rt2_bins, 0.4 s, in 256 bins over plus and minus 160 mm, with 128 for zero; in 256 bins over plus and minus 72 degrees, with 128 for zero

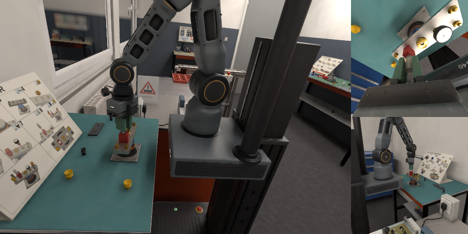R 346 56 150, -1 0 -100, -52 -85 0, 16. Base. Camera 234 634 480, -10 -89 -44, -99 6 10

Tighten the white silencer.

0 127 128 128 129 128 44 255 128 128 128
